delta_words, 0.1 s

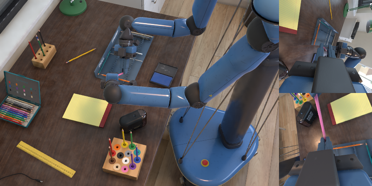R -102 1213 985, -10 77 -62, -92 17 35, 6. L -152 1145 889, -13 59 79, 9 -79 61, 16. Base. Camera 1357, -2 82 58, 100 2 0

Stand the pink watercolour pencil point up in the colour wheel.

R close 6 L right 0 close 16 B500500500
